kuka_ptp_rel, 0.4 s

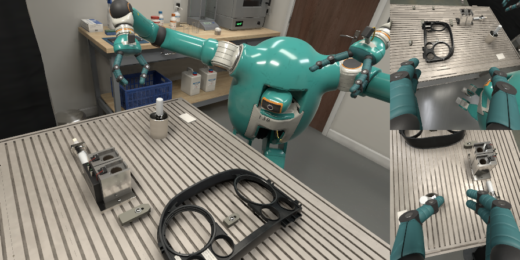R joints -44 76 87 104 -61 87 -130, 310 -532 232, 48 31 -82, 61 -79 6, 41, tips 0 -30 146, 12 29 147, -12 29 147. L joints 92 62 -5 138 -74 92 -45, 326 76 333, 35 -66 -67, -84 -53 8, 126, tips 0 75 145, 12 -74 147, -12 -74 147. Torso joints 430. Camera 1058 -239 563, -84 -8 -54, -15 99 8

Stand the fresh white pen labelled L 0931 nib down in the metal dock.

R: PTP_REL {A1 -3.43, A2 20.06, A3 -3.15, A4 -20.08, A5 -7.60, A6 3.67, A7 -5.81}
R: GRIP(41.4)
L: PTP_REL {A1 0.41, A2 0.05, A3 0.02, A4 -0.08, A5 0.15, A6 0.09, A7 0.13}
SET_torso({t1 -0.9})
